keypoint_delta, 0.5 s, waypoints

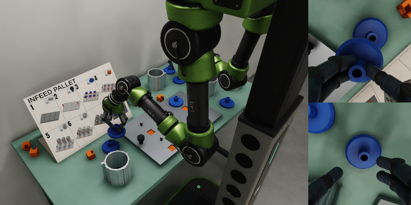R 144 776 1301, 1 100 0, 95 -1 -31, 48, tips 0 -33 145, 12 32 146, -12 32 146. L -170 760 788, -1 100 -1, -99 -1 17, 12, tips 0 15 144, 12 -14 146, -12 -15 146. Base. Camera 864, 0 62 78, 100 0 0

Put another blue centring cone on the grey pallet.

R456516608501500515498501486t500500500i500500500m500500500 L600510591516500506487500497t500488495i500511496m500511496 B500500500
